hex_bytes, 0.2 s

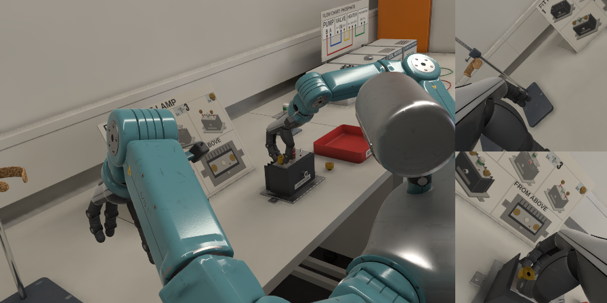R 94 493 1101, 0 100 0, -63 0 78, 16, tips 16 33 123, 23 64 125, 6 63 124. L -187 371 569, 0 100 0, 75 0 -66, 96, tips 15 12 123, 21 -106 124, 4 -106 125. Base. Camera 603, -4 39 92, 99 10 0

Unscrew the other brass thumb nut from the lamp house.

8067F78018107FF2BEFE17FF7F780A7FD7E77F2800800800800800800800800800000800800800800800800800800800800800800
